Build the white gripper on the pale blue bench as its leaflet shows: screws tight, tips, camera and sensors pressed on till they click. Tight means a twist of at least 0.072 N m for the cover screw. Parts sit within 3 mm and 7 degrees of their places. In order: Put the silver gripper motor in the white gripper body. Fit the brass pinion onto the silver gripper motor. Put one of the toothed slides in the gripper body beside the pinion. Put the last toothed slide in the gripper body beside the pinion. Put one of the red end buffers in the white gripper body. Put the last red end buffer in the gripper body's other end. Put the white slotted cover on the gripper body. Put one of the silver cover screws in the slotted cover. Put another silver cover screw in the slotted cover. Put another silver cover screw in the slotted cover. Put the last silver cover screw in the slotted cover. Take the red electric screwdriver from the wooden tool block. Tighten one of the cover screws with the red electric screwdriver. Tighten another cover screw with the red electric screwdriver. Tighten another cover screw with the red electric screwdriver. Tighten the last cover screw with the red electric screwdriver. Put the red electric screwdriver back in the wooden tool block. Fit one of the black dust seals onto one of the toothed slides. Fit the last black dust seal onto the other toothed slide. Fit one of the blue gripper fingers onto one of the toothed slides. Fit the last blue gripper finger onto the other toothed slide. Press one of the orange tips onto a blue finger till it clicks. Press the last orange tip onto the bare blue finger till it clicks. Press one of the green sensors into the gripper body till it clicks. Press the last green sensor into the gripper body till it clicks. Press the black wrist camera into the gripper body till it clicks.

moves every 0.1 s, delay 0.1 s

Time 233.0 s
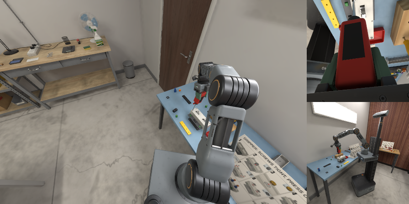C550 R586631369514595473590499544042e562555305

hold
hold
hold
hold
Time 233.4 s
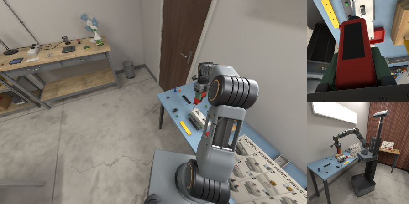C550 R586631369514595473590499544042e562555305

hold
hold
hold
hold
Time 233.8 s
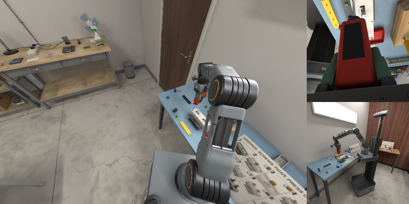C550 R586632369514595473590499544042e562555305

hold
hold
hold
hold
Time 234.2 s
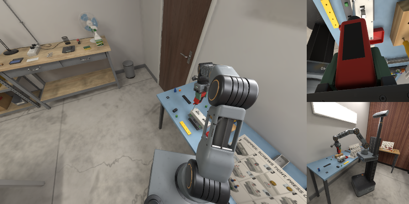C550 R586632369515595473589499545042e562555305

hold
R500506499
R500495499
R503483501
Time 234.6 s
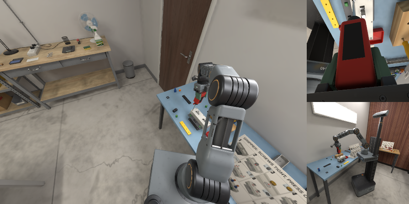C550 R586632369515595473589499546042e562555305

R517474507
R530469513
R527484511
R514514507
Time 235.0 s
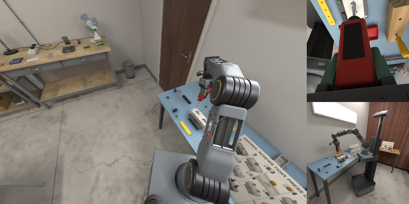C550 R594624372513595473590500544042e564556306

R503515503
R500505500
hold
hold
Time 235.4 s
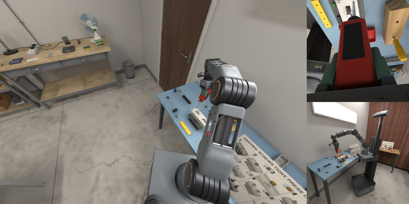C550 R596628373514595472590500544042e566559308

hold
R500499499
R500501500
R500505500
R500509500
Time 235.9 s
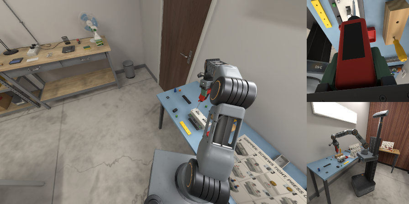C550 R596629373514595472590500544042e566559308

R500510500
R500508499
R500508500500500500500
R500508500
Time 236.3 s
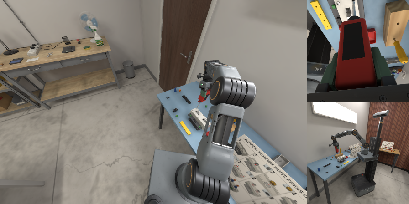C550 R596631373514595473590499544042e566560309

hold
R500508500
hold
hold
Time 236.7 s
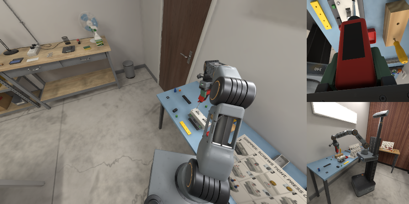C550 R596631373514595473590499544042e566560309

hold
R500508500
R500508501
hold
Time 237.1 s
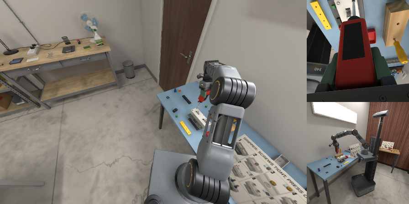C550 R596631373514595473590499544042e566560309

hold
R500509500
hold
hold
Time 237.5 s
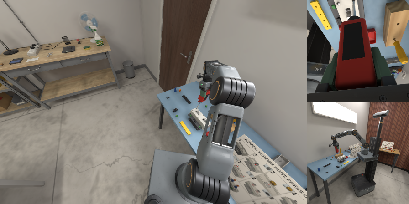C550 R596631374514595473590499544042e566560309

hold
R500509501
hold
hold
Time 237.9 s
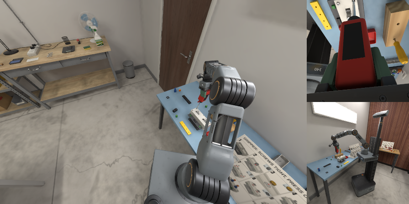C550 R596631374514595473590499544042e566560309

R500509500
hold
hold
hold
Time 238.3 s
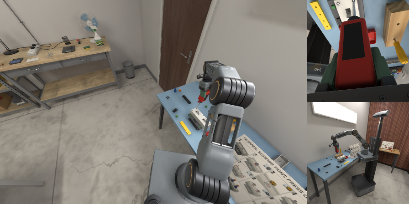C550 R596632374514595473590499544042e566560309

hold
hold
hold
hold
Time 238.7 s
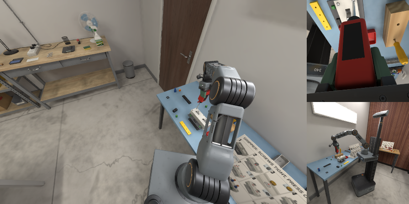C550 R596632373514595473590499544041e566560309

hold
hold
hold
hold
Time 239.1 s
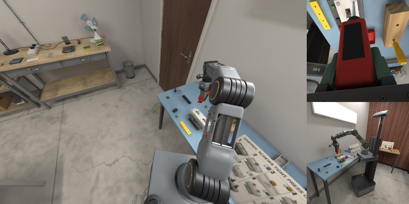C550 R596632374515595473589499546042e566560309

hold
R500496500
R503486499
R516482495
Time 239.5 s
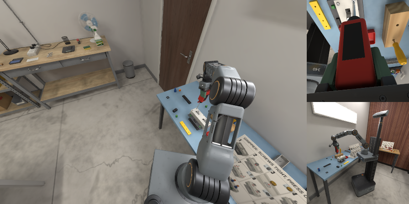C550 R595632373515595473589499546042e566560308

R532481490
R547482486
R549497486
R549506489
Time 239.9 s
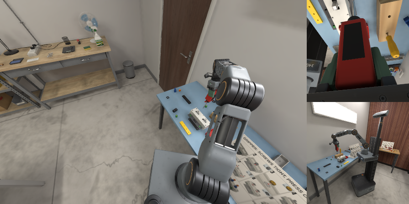C550 R609627370514595473590500544042e570559307

R550505487
R550503485
R548503487
R546504488
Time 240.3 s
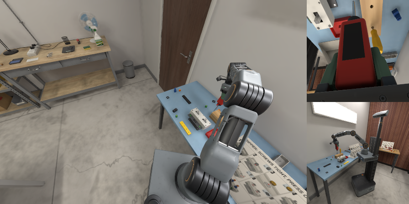C550 R629630364513595473590500544042e580563306

R542506489
R526513492
R510518497
R500512500
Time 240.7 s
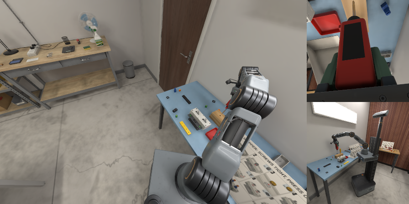C550 R643634360513595473590500544042e588569307

hold
R499499500
hold
hold
hold
